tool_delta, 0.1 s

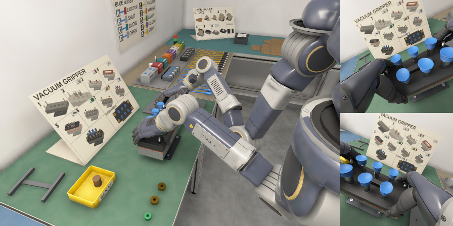R -1 504 717, -15 94 -30, -94 -4 34, 91, tips 15 -6 125, 21 101 126, 4 99 126, -12 99 122, -28 96 107. L -53 510 567, 7 97 24, 95 1 -33, 91, tips 15 4 125, 21 -102 125, 4 -101 126, -12 -102 122, -28 -99 105. Base. Camera 1411, 0 57 82, 100 0 0

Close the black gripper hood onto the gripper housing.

R499499501500500500485t498525502i500486502m501491500r500495501 L500500502499500499485t500481502i500508502m500508501r500505501l500500500 B500500500
